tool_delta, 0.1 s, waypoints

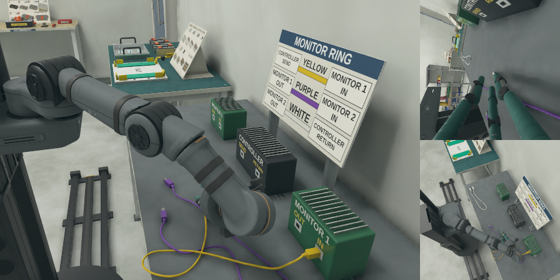R -11 518 712, -27 47 84, 89 45 4, 28. Base. Camera 560, 0 45 89, 100 0 0

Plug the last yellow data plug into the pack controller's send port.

R495508507499499499500 B500500500
